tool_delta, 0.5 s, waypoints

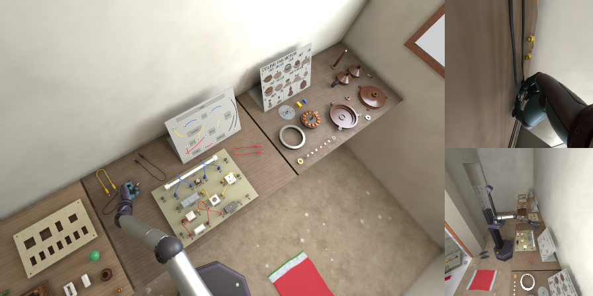R -351 1319 333, 46 60 65, -81 -1 58, 1, tips 17 34 106, 19 57 108, 7 44 67, -10 40 59, -21 40 54. Base. Camera 1323, 8 91 40, 100 -9 0

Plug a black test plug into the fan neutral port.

R494500496500500500499t501503499i500496499m500501498r500501500l500501499 B500500500
